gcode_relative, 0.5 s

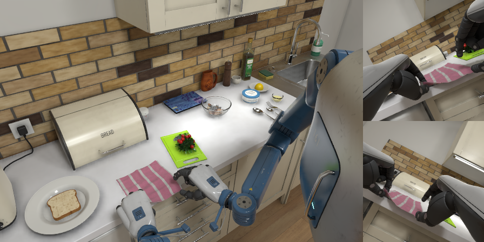R 520 -256 955, 68 -34 -65, 49 -45 75, 23, tips 21 36 177, 21 98 179, 9 62 105, -14 57 94, -30 55 85. L 653 -159 930, 29 -60 -75, -56 53 -64, 0, tips 22 -56 175, 23 -76 176, 10 -64 89, -14 -61 80, -31 -59 72. Camera 370 439 1765, 16 -80 -58, -98 -19 -2

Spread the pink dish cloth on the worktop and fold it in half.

T1 G91 G1 X-0.7 Y-0.4 Z-40.2 A-2.8 B-3.2 C-0.1 S23.1
T2 G91 G1 X0.0 Y0.5 Z-0.2
